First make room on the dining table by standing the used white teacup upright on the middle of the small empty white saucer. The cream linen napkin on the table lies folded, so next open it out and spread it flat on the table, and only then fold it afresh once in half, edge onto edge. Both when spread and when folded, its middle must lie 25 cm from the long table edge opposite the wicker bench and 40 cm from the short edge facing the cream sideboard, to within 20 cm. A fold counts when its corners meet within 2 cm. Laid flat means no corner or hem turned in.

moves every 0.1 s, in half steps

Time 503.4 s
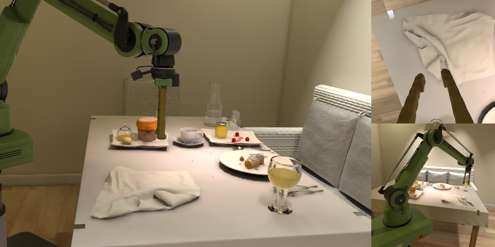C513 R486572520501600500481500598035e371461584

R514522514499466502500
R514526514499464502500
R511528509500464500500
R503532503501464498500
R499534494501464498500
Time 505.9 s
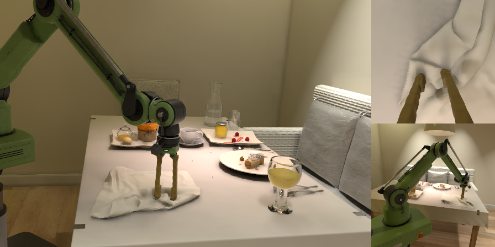C513 R492622525500600500403500523033e390481576

hold
R500500497
R500504497
R498506499
R498508499
R498508499
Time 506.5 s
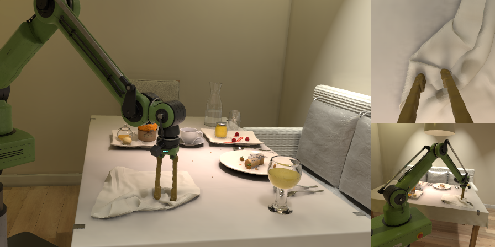C513 R492623525500600500403500523033e390481576

R500510497
R498500499
hold
hold
hold
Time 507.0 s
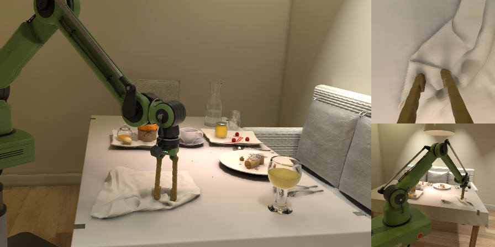C513 R492623525500600500403500523033e390482576

hold
hold
hold
hold
R500502497
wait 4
R498502499500500500492
hold
hold
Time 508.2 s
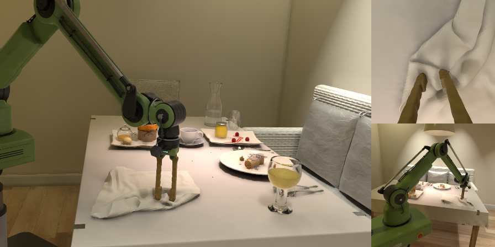C513 R492623525499600500403500523025e391482575

hold
R501502498501500498492
hold
hold
hold
R500502497500500500493
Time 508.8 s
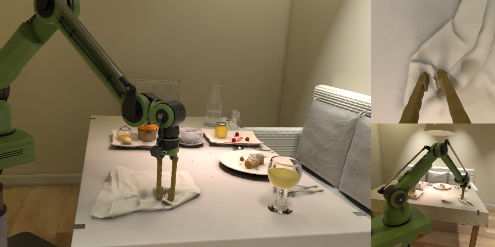C513 R492623525500600500403500523017e391482575

hold
R501502498498500499497
hold
hold
R498502499500500500495
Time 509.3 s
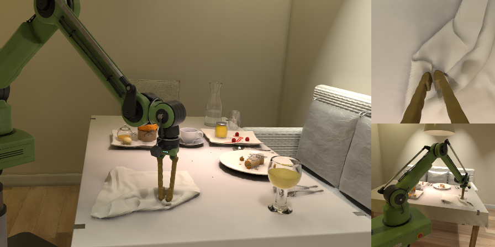C513 R492623525500600500403500523005e391481576

hold
hold
hold
hold
hold
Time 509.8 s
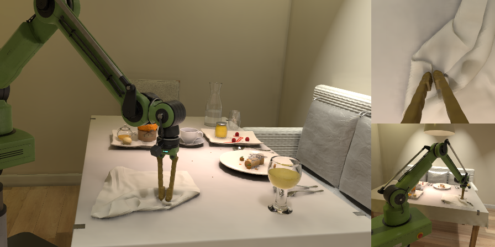C513 R492623525500600499403500523002e390481576

hold
R503490497
R508474496
R515458491
R521448486
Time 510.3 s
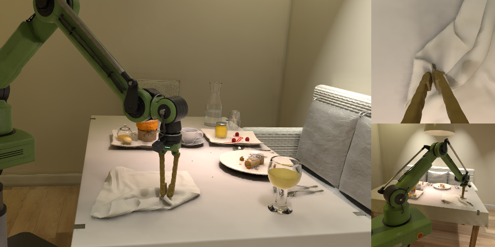C513 R494618524500600500403500523002e390480576

R532446480
R541452474501500498500
R546462468
R550472463
R551482462
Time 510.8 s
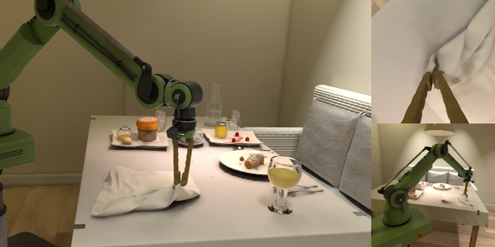C513 R504607517500600501403500523006e392484574

R551490462
R549502462
R549514462
R547526461
R544536461
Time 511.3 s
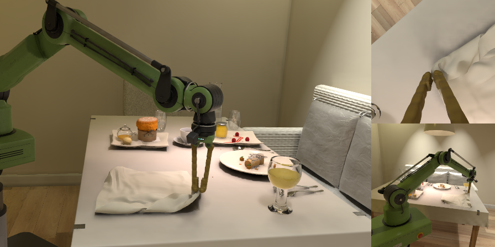C513 R518608507500600501403499523004e400499568

R539544467
R533546475
R525538482
R514528486
R506514492
